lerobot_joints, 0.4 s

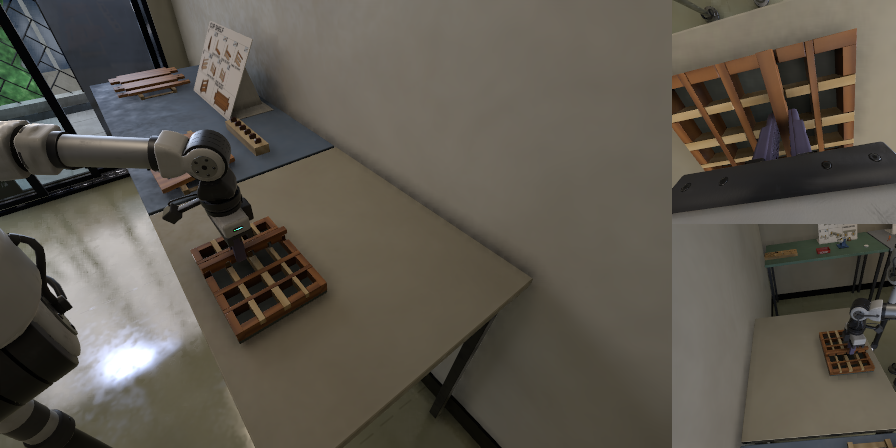R joints -104 97 95 135 88 82 152, 514 204 56, 0 0 -100, 4 100 0, 13. Torso joints 608. Base. Camera 391 -282 542, 46 59 -67, 78 -62 -1
{"j1.pos": -103.6, "j2.pos": 96.8, "j3.pos": 94.6, "j4.pos": 134.7, "j5.pos": 88.3, "j6.pos": 82.0, "j7.pos": 151.7, "grip.pos": 12, "t1.pos": 608.5, "forward.pos": 0.0, "left.pos": 0.0, "turn_left.pos": 0.0}

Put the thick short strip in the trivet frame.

{"j1.pos": -103.6, "j2.pos": 96.5, "j3.pos": 95.2, "j4.pos": 134.6, "j5.pos": 88.9, "j6.pos": 81.7, "j7.pos": 151.7, "grip.pos": 0, "t1.pos": 608.5, "forward.pos": 0.0, "left.pos": 0.0, "turn_left.pos": 0.0}
